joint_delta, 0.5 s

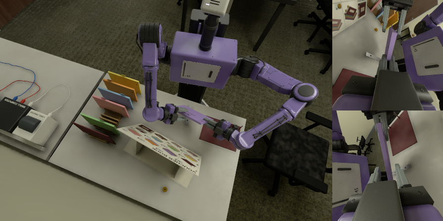R joints 155 -2 7 118 79 -88 -62, 363 -44 183, -39 74 -55, 71 -13 -69, 43. L joints 117 54 49 111 19 -76 -40, 373 77 169, -46 -83 -32, -71 14 69, 10. Torso joints 630. Base. Camera 775 -68 1048, -43 -8 -90, -19 98 1

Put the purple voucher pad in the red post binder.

R513523471488474467515499 L500506497500505495506490 B500500500
